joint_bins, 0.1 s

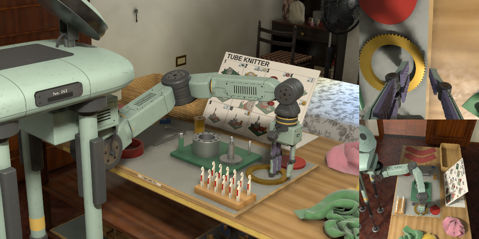R joints -8 105 86 86 75 95 101, 675 -329 53, 0 0 -100, 0 -100 0, 36. Torso joints 581. Base. Camera -648 -1124 763, 69 64 -34, 68 -73 1

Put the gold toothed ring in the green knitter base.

128 126 130 130 130 126 127 76 128 128 128 128
